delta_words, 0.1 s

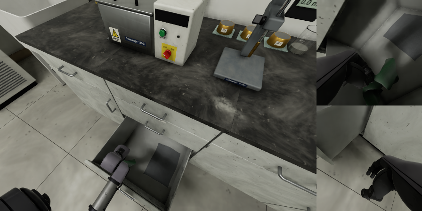R 223 813 -224, -21 90 -38, 43 43 79, 41, tips 15 19 124, 23 75 125, 5 75 125, -11 40 66, -27 38 59. L -227 849 145, -30 94 -14, -42 -26 -87, 0, tips 14 -39 124, 21 -50 126, 5 -48 125, -12 -43 55, -28 -40 51. Base. Head 29 57. Camera 1170, 0 84 54, 100 0 0

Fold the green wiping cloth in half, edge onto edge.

R right 0 open 1t500500501i500500500m500500500r500500500l500500500 L right 2 down 22 near 10 tipnear 4 ccw 1 tipright 4t507458475i498525486m500520486r500501500l500500500
